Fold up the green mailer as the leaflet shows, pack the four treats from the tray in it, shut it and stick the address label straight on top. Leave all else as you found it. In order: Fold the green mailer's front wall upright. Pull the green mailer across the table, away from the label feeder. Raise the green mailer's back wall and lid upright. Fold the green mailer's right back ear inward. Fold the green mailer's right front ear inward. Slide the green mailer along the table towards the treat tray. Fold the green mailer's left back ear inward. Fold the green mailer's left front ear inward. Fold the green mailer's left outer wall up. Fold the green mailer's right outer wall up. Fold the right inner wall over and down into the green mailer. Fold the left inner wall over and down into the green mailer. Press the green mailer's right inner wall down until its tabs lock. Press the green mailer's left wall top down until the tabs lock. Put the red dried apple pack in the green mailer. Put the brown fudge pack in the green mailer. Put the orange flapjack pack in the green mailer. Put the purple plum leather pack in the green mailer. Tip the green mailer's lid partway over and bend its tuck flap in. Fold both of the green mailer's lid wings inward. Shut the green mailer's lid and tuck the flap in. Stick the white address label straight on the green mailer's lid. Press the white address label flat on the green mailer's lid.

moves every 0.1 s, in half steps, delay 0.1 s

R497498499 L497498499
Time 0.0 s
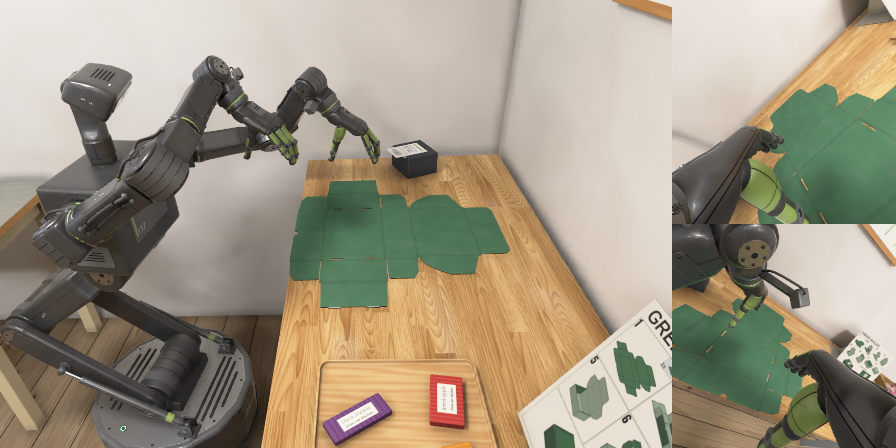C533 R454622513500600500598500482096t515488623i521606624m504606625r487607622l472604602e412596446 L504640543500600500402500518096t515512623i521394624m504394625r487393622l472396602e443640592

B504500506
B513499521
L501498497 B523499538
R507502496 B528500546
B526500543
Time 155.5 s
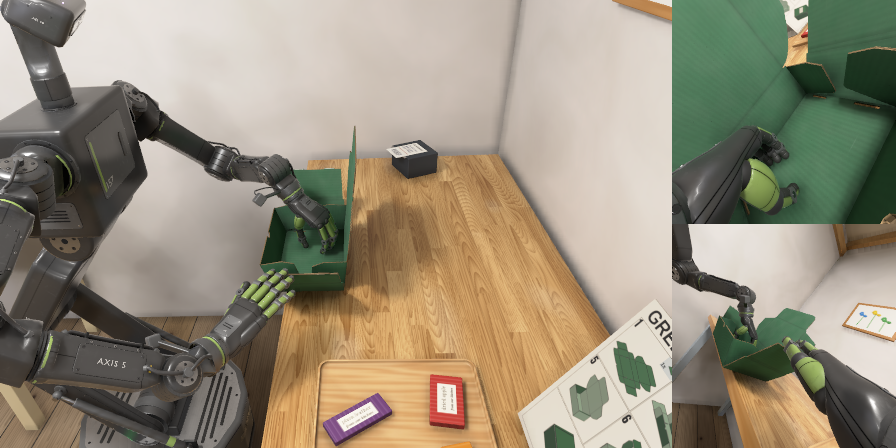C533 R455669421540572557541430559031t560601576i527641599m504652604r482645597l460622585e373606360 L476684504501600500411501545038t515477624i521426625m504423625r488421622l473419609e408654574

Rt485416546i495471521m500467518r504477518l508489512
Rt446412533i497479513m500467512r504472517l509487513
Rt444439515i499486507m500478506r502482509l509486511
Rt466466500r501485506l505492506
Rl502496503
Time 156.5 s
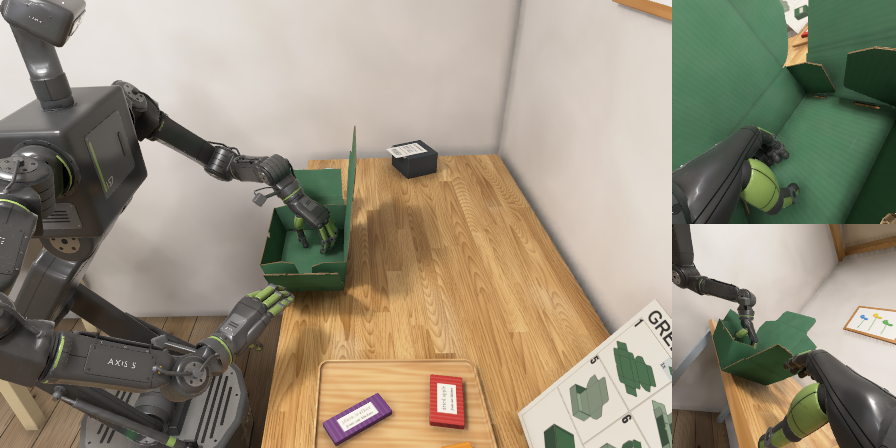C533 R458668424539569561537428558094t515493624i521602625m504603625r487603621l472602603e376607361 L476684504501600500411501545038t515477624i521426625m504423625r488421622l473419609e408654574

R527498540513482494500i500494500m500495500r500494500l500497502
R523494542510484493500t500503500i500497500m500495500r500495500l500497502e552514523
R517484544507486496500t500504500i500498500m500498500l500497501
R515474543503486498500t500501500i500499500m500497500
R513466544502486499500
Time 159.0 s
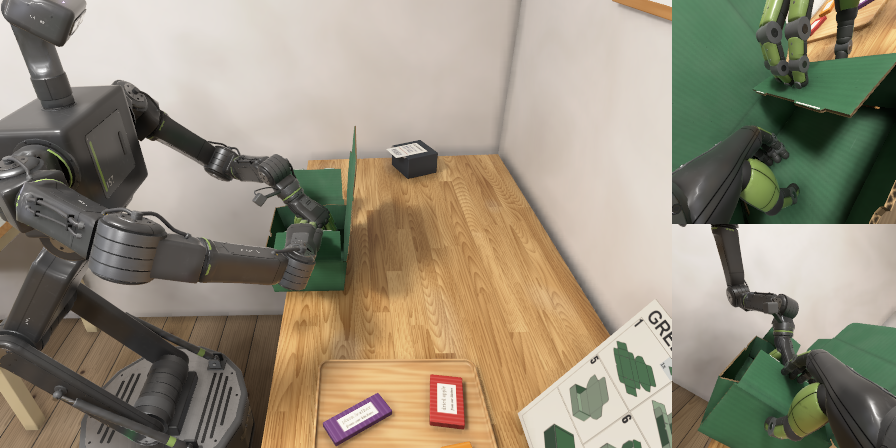C533 R471665471503586551504449586065t515511625i521590626m504591625r487590621l472592608e419599390 L476684504501600500411501545038t515478624i521426625m504423625r488421622l473419609e408654574

R499510510474500501500t500503500i500498500m500495501r500495500l500495501e513470520
R498516508472500502500m500496500e512478521 Le498504501
R498522508472500502500
R497528507471500503500i500498499r500498500l500498500e515484526
R497536507469500504500t500503499i500497499m499496501r500498500l500498500
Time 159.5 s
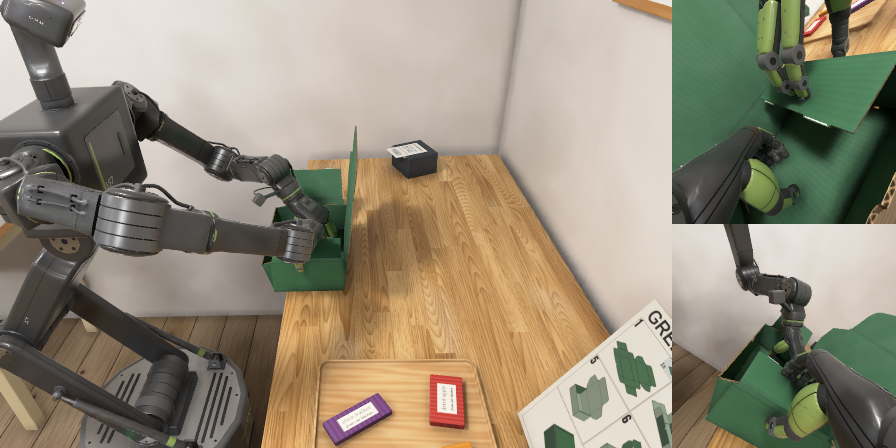C533 R471666472502595532504468595062t515512625i521588626m505588624r487584621l472587609e422591395 L476684504501600500411501545040t515479624i520424625m504423625r488421622l473419609e408654574

R497544507473500503500t500504499i500496500m499495501r500501500l500501500e518494531
R497550502476500504500t500506499i499494501m499494502r500497500l500497500
R498552501481500503500t500507499m499494502r500496500l500496500
Rt500508500i499493501m499493502
Ri500492501m499493502r500497500l500498500
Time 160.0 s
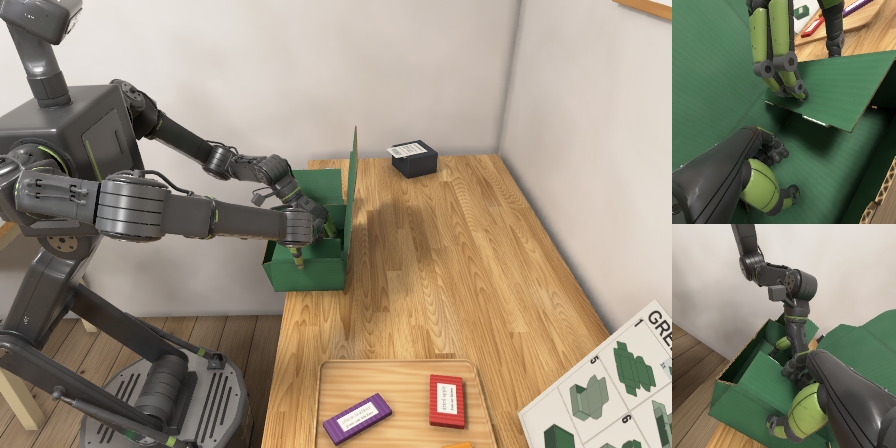C533 R471665472502597523504477597059t515513624i521587625m505587623r487581621l472582609e423587397 L475683504501600500411501545041t515479624i520423626m504423625r488421622l473419609e408654573

Rt500505500i500494501
R497552499t500503500i500495501m499494502
R497540499487500502500t500501500i500496501m499495502
R497526499491500501500
R497510499494500502500t500500499i500497501
R497496499497500502500
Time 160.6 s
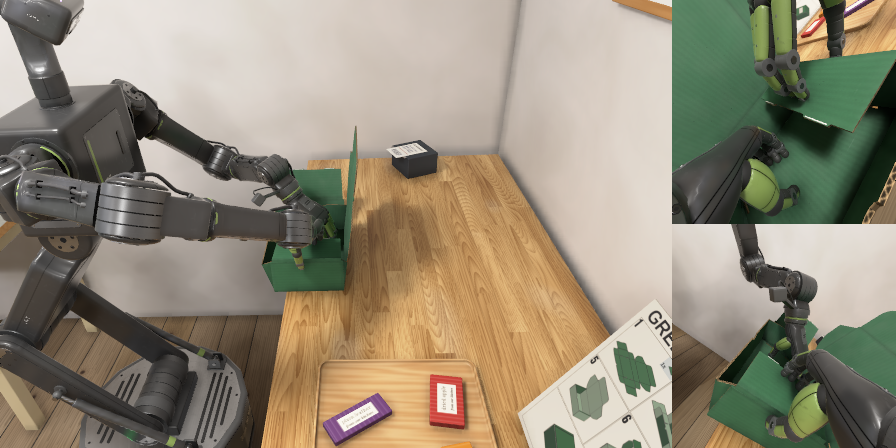C533 R471665472503597524504475597059t515512625i521587625m505586624r487579621l472581610e423588396 L476684504501600500411501545042t515480624i521424625m504423625r488421622l473419609e408654574

R497494499498500501500i500498500
Rt500501500
hold
Rt500501501
hold
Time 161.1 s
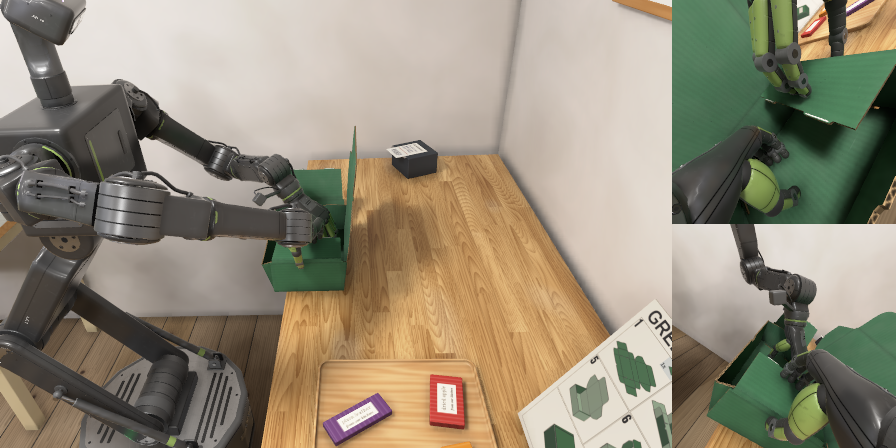C533 R471664472503597525504475597059t515511624i521584626m504585625r487579621l472581610e422587396 L476684504500600500411501545042t516481624i521424625m504423625r488421622l473419609e408654574

Rt500501500 L498508504m500499500
Rm500498500 L498494504t499503500i500498500
L498476504t499506500i500495500m500496500r500498500l500497500
L498452501t499507500i500494500m500495500r500496500l500496500
Ri500501500 L496436501501500502500t500506500i500494500m500495500r500495500l500495500
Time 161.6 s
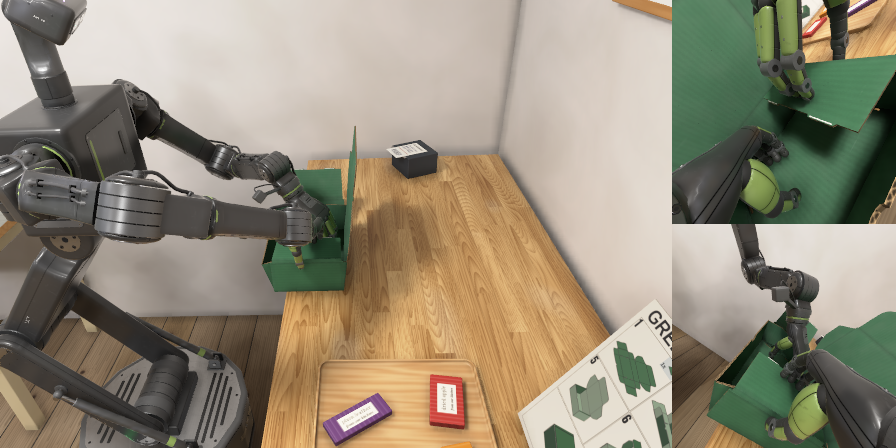C533 R471664472502597524504476597059t515510624i521584626m504585625r487579621l472581610e422586396 L476681505500600500411500545049t515485624i521421625m504421625r488420622l473418609e408653574

L488428503502498503500t500510500i500490500m500490500r500490500l500493500
L479428505503498505500t500505500i500495500m500495500r500495500l500497500
L471438507504498507500t500513500i500487500m500487500r500487500l500491498
L461454507503498508500t500505500i500496500m500496500r500496500l500496499
L442470507504496509500t500513500i500487500m500487500r500488499l500490496
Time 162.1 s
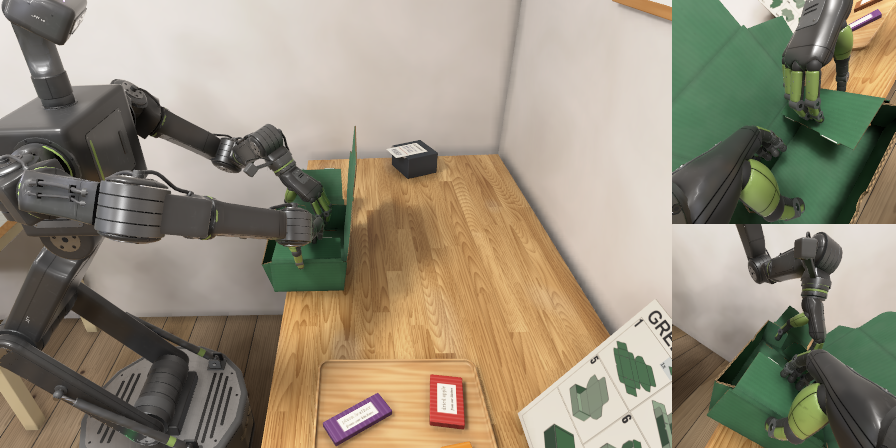C533 R471664472503597524504476597059t515510624i521585626m504585625r487579621l472581610e422586396 L471664506496600502410495544075t515498624i521408626m504408625r488407622l472408608e414648573

L428480507504496509500t500505500i500496500m500495500r500495499l500495498
L434488506505498511500t500511498i500492499m500488500r500489500l500490495
L450498505505500511500i500495498r500492500
L472526502
L491554501
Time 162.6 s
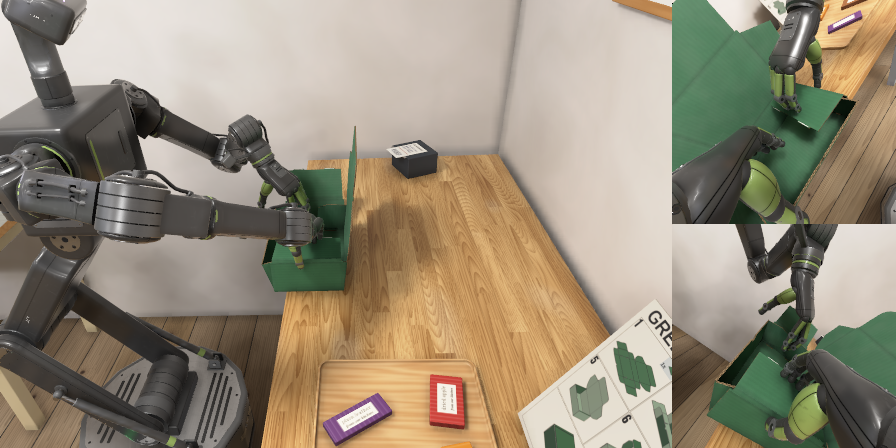C533 R471664472503597524504476597059t515510624i521585626m504585625r487579621l472581610e422586396 L456661507488599505410487542096t515510623i521400626m504395625r488394622l472396603e413648574

L498566501
L498566501
L500554500
L501534502
L501516502
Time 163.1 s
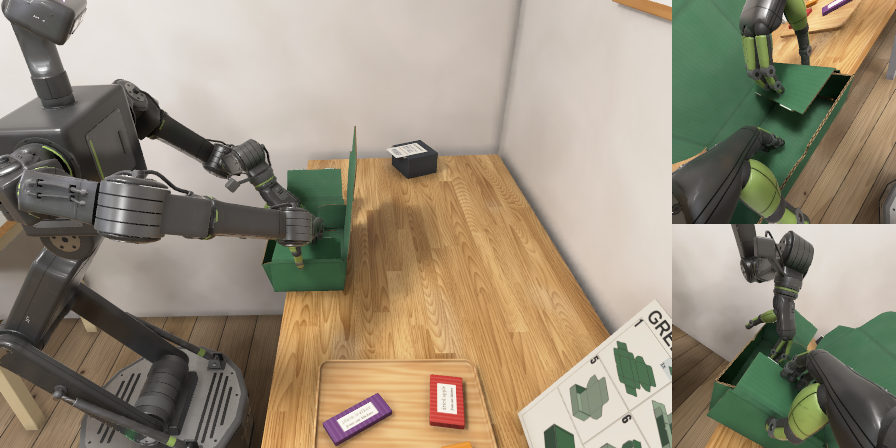C533 R471664472503597524504476597059t515510624i521585626m504585625r487579621l472581610e422586396 L456676507487599506410486542096t515512623i521399626m504394625r488393622l472396602e406654577

L498504501
hold
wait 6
L498502501
L499506498
L497510499
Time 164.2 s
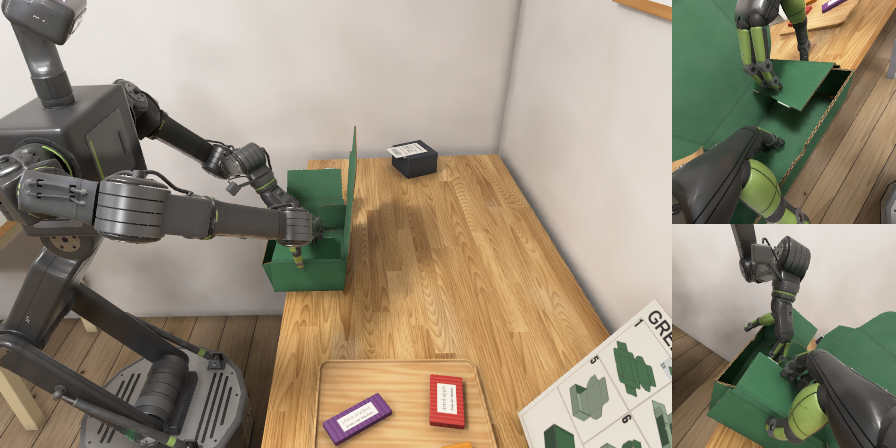C533 R471664472503597524504476597059t515510624i521585626m504585625r487579621l472581610e422586396 L456678507487599506410486542096t515512623i521399626m504394625r488393622l472396602e405654577

L498512501t500499501i500497499m500501500r500501500l500501501
L501514502
L503514501t500495502i500502500m500506500r500505500l500503502
L505510497t501492502i500499499m500501500r500507500l500504502
L507506496t501483504i500503501m500503501
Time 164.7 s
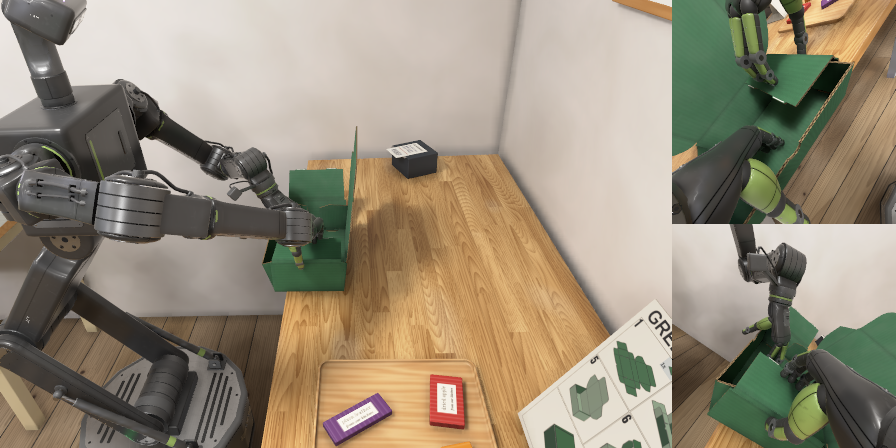C533 R471664472503597524504476597059t515510624i521585626m504584625r487579621l472581610e422586396 L456681507487599506410486542096t515512623i521399626m504396625r488395622l472397603e404655577

L509506496t501472503i500507502m500504502
L511506495t501461500i500514502m500507501
L509506496i500513502
L507506496t501479495i500512500m500505500r500503500l500503501
Lt502477488i500526494m500521497r500513500l500511504
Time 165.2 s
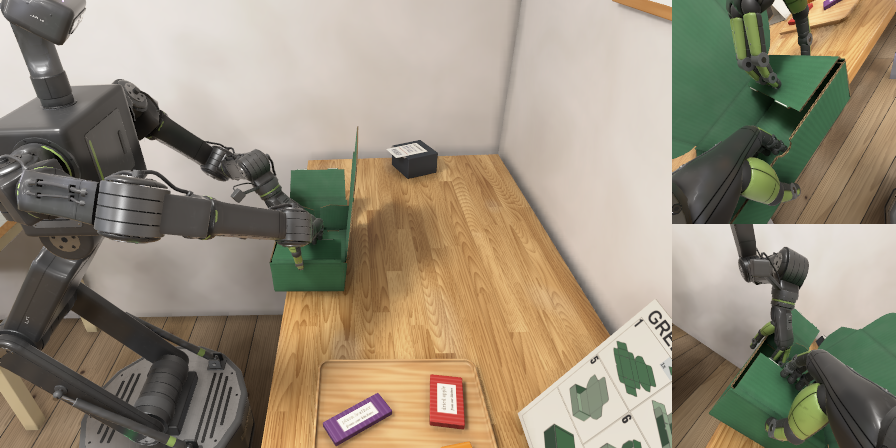C533 R471664472502597524504476597059t515510624i521585626m504583625r487579621l472581610e422586396 L459682506489599505410488542048t516473626i521412628m504407626r488401622l472401605e405655576

Lt501485493i500520495m500518498r500523500l500521504
Lt500494497i500511497m500511499
Lt498526505i500491501r500509500l500509501
L497498499t498542504i500478501m500485501r500490500l500490500
Lt499533502i500478500m500482501r500485500l500487499
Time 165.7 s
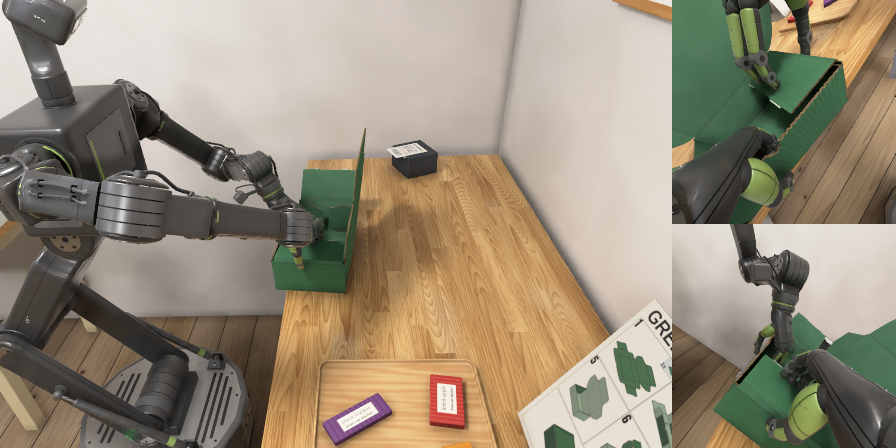C533 R471664472502597524504476597059t515510624i521585626m504583625r487579621l472581610e422586396 L460683506487599506410486542024t516466622i521430625m504424624r488423622l472421609e405655575

Lt500517500i501477500m500483501
Li501483499m500488500l501496499
Li501489499
Lt500499500m500493500
Li500499500
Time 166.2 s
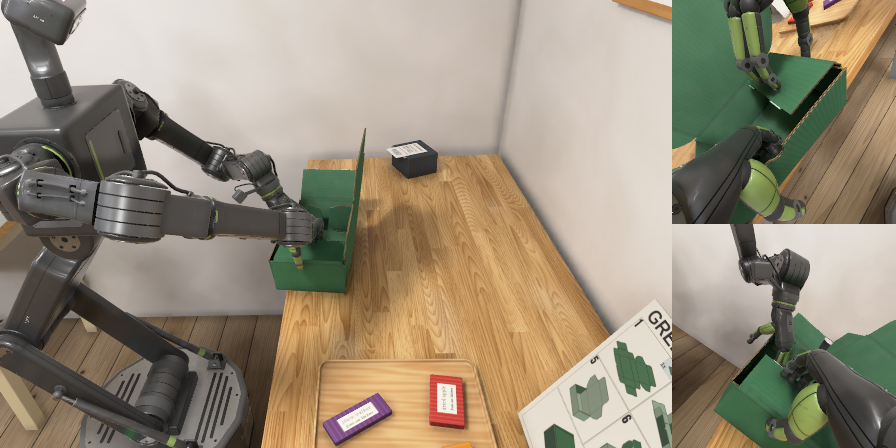C533 R471664472502597524504476597059t515510624i521585626m504583625r487579621l472581610e422586396 L460682505488599505410487542077t515498624i521403625m504409625r488409622l472407608e405655575

Li500501500
Li499506501
Li499508501
L498502501i499508501m500495501
L498496501i500507501
L504494502i500505500
L509494503i500501500m500498501
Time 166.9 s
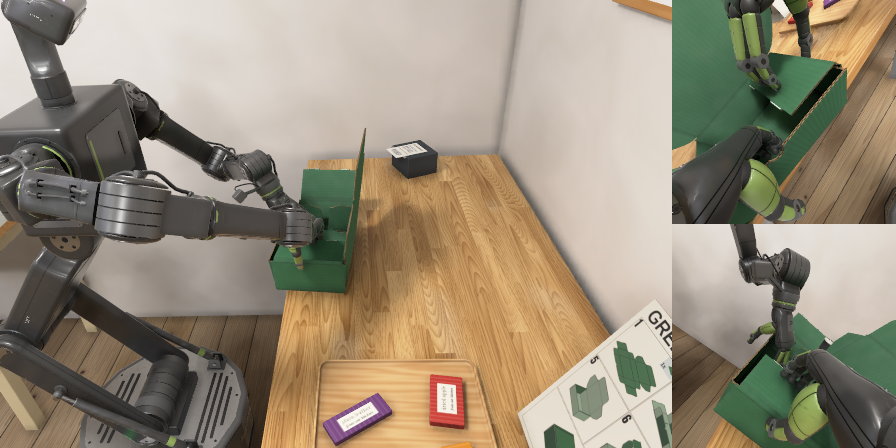C533 R471664472502597524504476597059t515510624i521585626m504583625r487579621l472581610e422586396 L460682505488599506410486542074t515497624i521411626m504405625r488408622l473407608e405655575

L511498502i500499500
L508506502i500498500m500504500
L504508502500502500500m500505499
L501508504500508500500i500499500
L499508506501512502500m499503500
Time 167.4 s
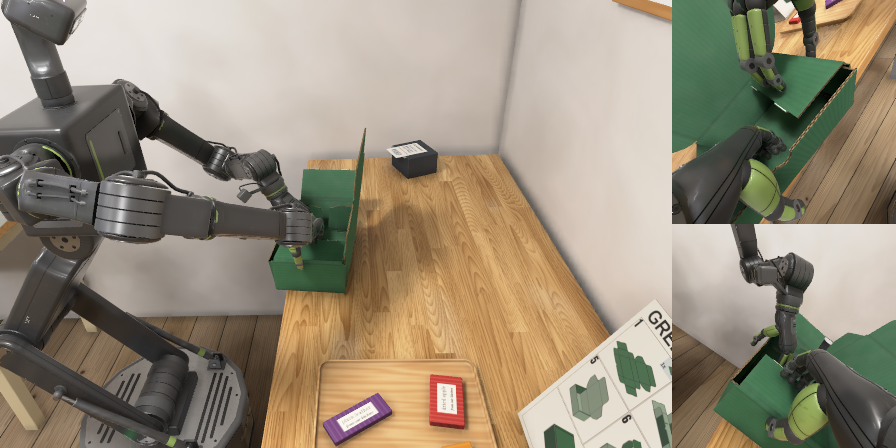C533 R471664472502597524504476597058t515510624i521585626m504583625r487579621l472581610e422586396 L462682506488599506411487543073t515497624i521410625m504408625r488408622l473407608e406654574

L500506507501516502500
L499506510501516502500
L499506510501518502500i501499500
L499506510502518503500
L501506509502518503500
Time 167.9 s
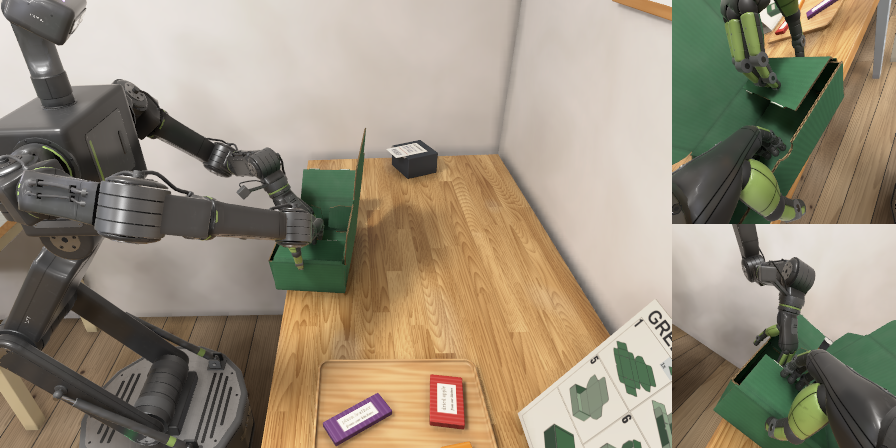C533 R471664472502597524504476597058t515510624i521585626m504583625r487579621l472581610e422586396 L463682507490599507418488556073t515497624i521409625m504410625r488408622l473407608e406653577

L501506509501516502500
L500506507501512502500m500499501
L499506506502508503500
hold
Li500502500
